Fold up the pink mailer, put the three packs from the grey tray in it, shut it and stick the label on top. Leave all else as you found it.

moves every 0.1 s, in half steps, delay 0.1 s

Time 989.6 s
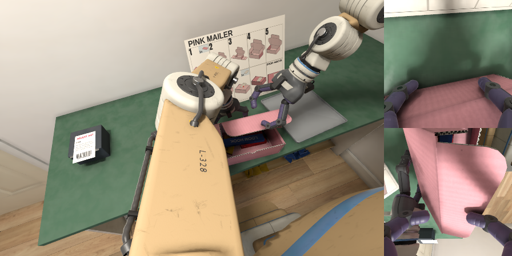C556 R537605328454588490523501403050t500467631i500533631e623539336 L526643352529595514593469520092t500555646i500446647e492552292

R506538473504500500500
R504538476512500503500
R504542478525500506500i500500501
R502542482533500507500
R501538494541500510500
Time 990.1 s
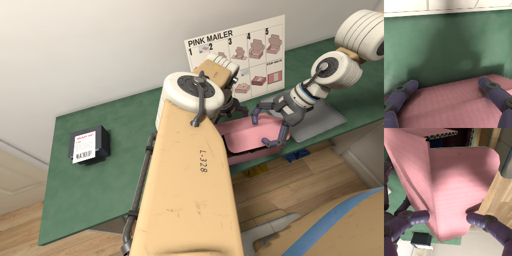C556 R539617321453588498523511403050t500467631i500533631e624548335 L526643352529595514593469520092t500555646i500446647e492552292

R500534504543500512500i500499500
R500520504529500508500
hold
Ri500498500
hold
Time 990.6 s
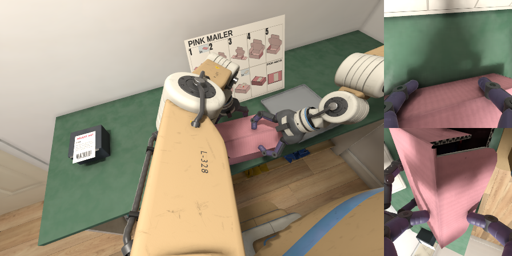C556 R539623322447582521522538410050t500467631i500534632e623555334 L526643352529595514593469520092t500555646i500446647e492552292

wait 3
L502498496
Ri500497500
L500496496
hold
hold
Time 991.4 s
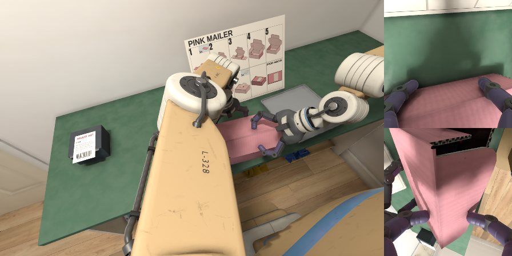C556 R539624322447582521521538410050t500467631i500533632e623555334 L526643352529595514593469520092t500555646i500446647e493552292

R495504506498500498500
R491510517494498497500
R490514519488498497500
R489514517482500496500t500501500
R493508511488500497500
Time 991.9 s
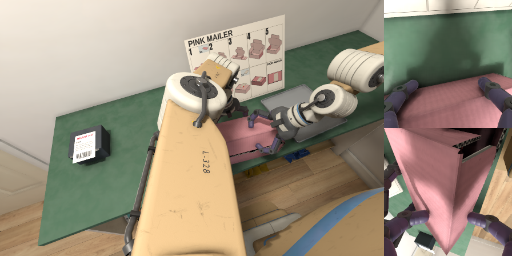C556 R538626325449585515523530408052t500466631i500535632e624555334 L526643352529595514593469520092t500555646i500446647e493552292

Ri500494499
R498500500498500500500i500493498
hold
Ri500492498
R500500498 Lt500500499
R500506498502500500500i500491497
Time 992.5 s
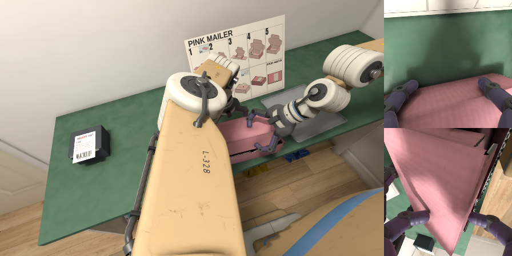C556 R537627326449586511523526406053t500467630i500536633e624555334 L526643352529595514593469520092t500555646i500446647e493552292

R502512498504500502500i500491497
R502516496i500490497 Lt500501500
R503516494502500500500t500501501
Ri500491497
R500502498500500500500t500501501i500491497
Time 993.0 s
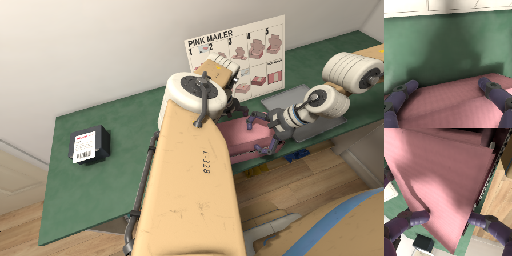C556 R538630325449585514524529407051t500466631i500533632e624558333 L526643352529595514593469520092t500555646i500446647e493552292

hold
Lt500501501
R500500498t500502501
R503502488492500495500
R506508477485502489500
R504518478485500489500
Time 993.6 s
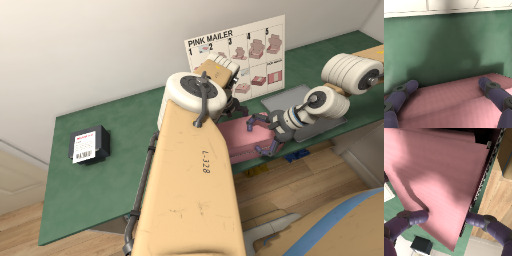C556 R538631324451586511524525406048t500465632i500530630e624558333 L526643352529595514593469520093t500555646i500446647e493552292

R503526484485500493500t500503500i500498500
R501524490488500497500i500505502
R501518494i500507502 Lt500499499
R502510496i500507502
Rt500500501i500504501
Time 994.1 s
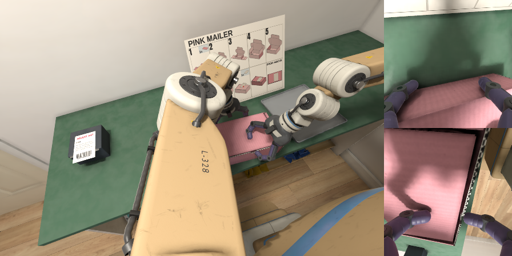C556 R539636321454589503524515404045t500468631i500530631e622560332 L526643352529595514593469520093t500555646i500446647e493552293

R502504496498500498500
Rt500499501
hold
hold
R504466496t500511500i500488499 L476484504502498502500
R510432497e505454516 L451468510506498501500
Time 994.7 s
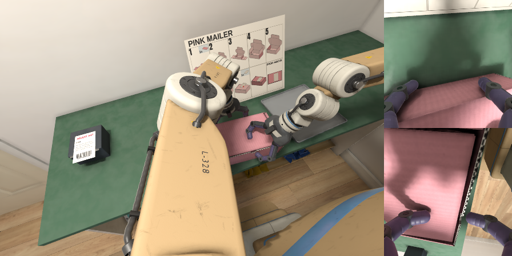C556 R539636320455589502525514404048t500468631i500533631e622559332 L525642352529595514593469520092t500555646i500446647e492552293

R529428516496500500500e534448517 L442446499514498497500e397478491
R555444535492500501500t500503499i500495500 L440428485520500494500e363476472
R577456556488498501500t500501499i500497500 L436410475526502496500e355470450
R594468570486498499500 L430404462528502496500
R605474577486500499500t500498500 L413420449524496500500
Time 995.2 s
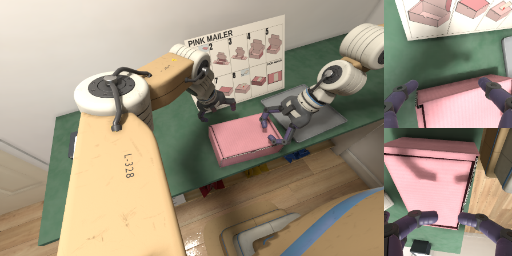C556 R550622328455589497525510404026t500479630i500521631e635550335 L511628352530591528592465516092t500555646i500446647e464546287

R605476575486500499500t500502498i500493497 L392448441519490506500
R575482552t500499500i500499500 L378468438513486511500
R528492518t500504499i500494498 L374482439507482515500
Rt500501501i500503501 L372488439506480518500
R500498498 L372490435508480517500
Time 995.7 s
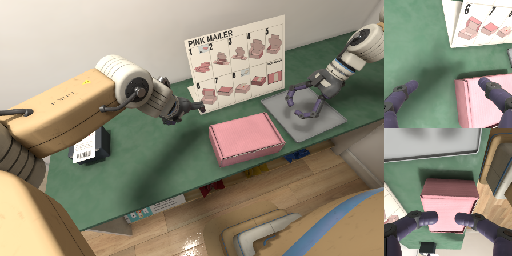C556 R571617343455588489525501403021t500479629i500517630e653545332 L481614337519587546593469519092t500555646i500446647e435540263

L374492435508480517500
Ri500502501 L372492437508480517500
L370494439508480519500
R502498498498500500500 L372496441506480520500
L374496441508480517500
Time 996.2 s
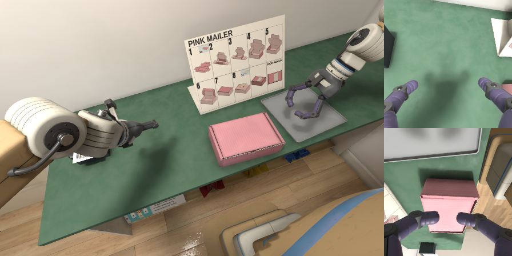C556 R571617343455589489525501403022t500480630i500519630e653545332 L444612321495584555592483535092t500555646i500446647e424539235

L372494439508480517500
L372492437508480519500
L372488439510480519500
L377488442510480519500
R502498500 L379490444508480519500
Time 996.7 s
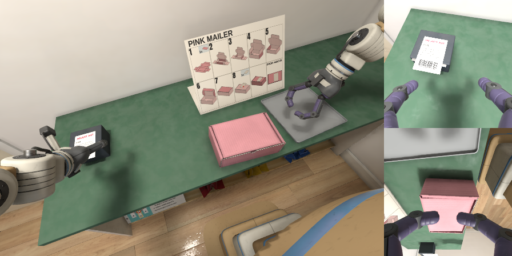C556 R571618343455589488525500403023t500480630i500519631e653545332 L407610305471577557586494551092t500555646i500446647e423539211

L412492457505484516500
L468494483
hold
hold
hold
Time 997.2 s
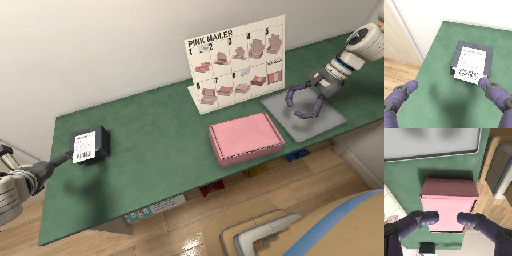C556 R571618343455589488525500403023t500480630i500519631e653545332 L388609296458571557580500560092t500555646i500446647e424538204

hold
L504498500
R504498500 L506498501
L506496503
hold
hold
